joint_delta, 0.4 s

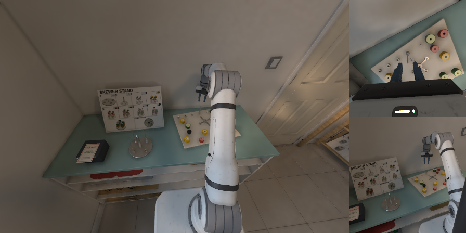R joints 11 43 67 0 70 9, 710 -126 153, 0 0 -100, -34 -94 0, 28. Torso joints 455. Base. Camera 6 143 671, 72 -6 -69, -9 -100 0

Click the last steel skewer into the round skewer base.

R500507516500476500488
